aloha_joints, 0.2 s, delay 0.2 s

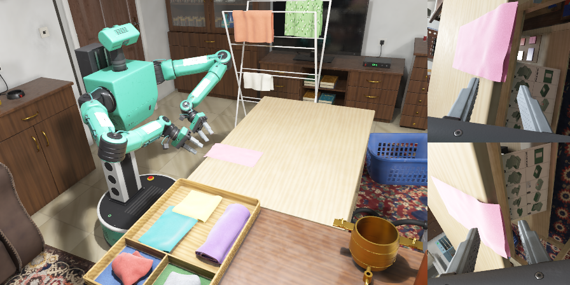R joints 88 37 -109 134 -159 73 16, 513 -58 809, 72 29 -63, -65 -1 -76, 50. L joints 98 35 -128 138 3 -71 33, 505 73 810, 80 -35 -49, -52 -1 -85, 50. Torso joints 491. Base. Camera 1298 -1245 1668, -43 75 -51, 88 47 -7
[1.711, 0.607, -2.226, 2.402, 0.047, -1.243, 0.580, 0.45, 1.532, 0.644, -1.904, 2.346, -2.773, 1.267, 0.284, 0.45, 0.491, 0.000, 0.000, 0.000]

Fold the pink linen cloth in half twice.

[1.667, 0.579, -2.223, 2.335, 0.021, -1.216, 0.585, 0.48, 1.499, 0.646, -1.916, 2.301, -2.809, 1.236, 0.281, 0.50, 0.491, 0.000, 0.000, 0.000]
